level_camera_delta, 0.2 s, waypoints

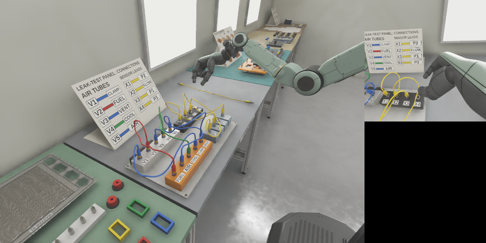R 77 377 947, -40 79 -46, -73 2 68, 16, tips 19 31 149, 21 81 150, 8 52 89, -13 48 80. Base. Camera 1410, -1 55 84, 100 2 0

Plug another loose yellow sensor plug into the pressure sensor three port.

R514457526506514494499t500500500i500500500m500500500r500500500 B500500500
